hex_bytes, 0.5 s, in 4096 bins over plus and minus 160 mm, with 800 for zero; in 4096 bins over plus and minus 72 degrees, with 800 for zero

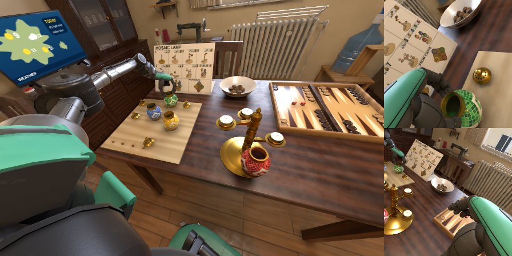R 434 130 134, -36 92 13, -12 -19 98, 96, tips 15 -12 123, 21 106 124, 4 106 125, -13 107 122, -28 104 102. L -176 378 665, 0 100 0, -80 0 -60, 41, tips 15 -16 124, 24 -72 125, 6 -72 125, -10 -41 59, -21 -40 54. Base. Head 35 37. Camera 477, -8 72 69, 99 11 0

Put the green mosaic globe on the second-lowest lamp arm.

8008008008008008000008008008008008008008008008008008008008008008007F97F86D1800800800BB38008008008008008008008008007F57EB7E67FC7F67F1800800800800800
